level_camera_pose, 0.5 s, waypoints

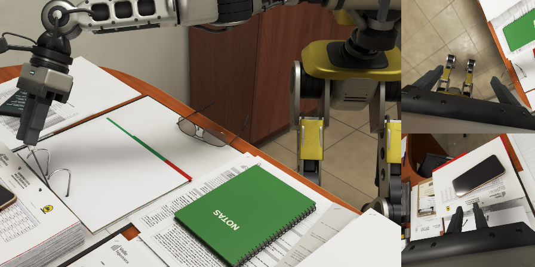R -297 455 649, -30 80 -53, -64 24 73, 24. L 372 282 762, 0 100 0, -100 0 7, 110. Camera 1337, 0 57 82, 100 0 0
R426614412470580447436524573024 L593571440500600500400500507110

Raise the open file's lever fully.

R427612411469580449435521573024 L593571441
